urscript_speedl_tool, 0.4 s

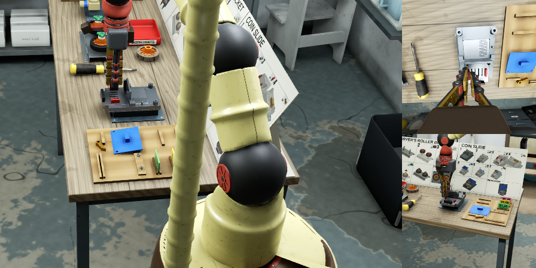R -145 1026 1600, -1 100 -1, 22 -1 -98, 5. Base. Camera 1113, 6 60 80, 100 -10 0

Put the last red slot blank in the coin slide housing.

speedl(in_tool([-0.001, -0.001, 0.008, 0.00, 0.00, 0.00]), a=5)
rq_move(255)
set_base([0.000, 0.000, 0.000])
